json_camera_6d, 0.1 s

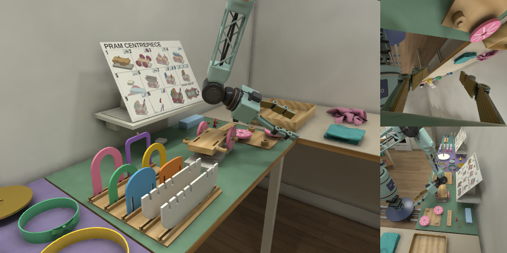R 393 -7 998, 91 38 16, 16 -69 70, 112. Base. Camera 462, 0 -94 -34
{"arm": {"position": [0.393, -0.007, 0.998], "rotation": [-0.378, 0.613, 0.694, 0.165, -0.693, 0.702], "gripper": 0.112}, "base": [0.000, 0.000, 0.000]}

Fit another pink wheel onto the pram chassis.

{"arm": {"position": [0.395, -0.007, 1.007], "rotation": [-0.365, 0.708, 0.605, -0.119, -0.680, 0.724], "gripper": 0.112}, "base": [0.000, 0.000, 0.000]}
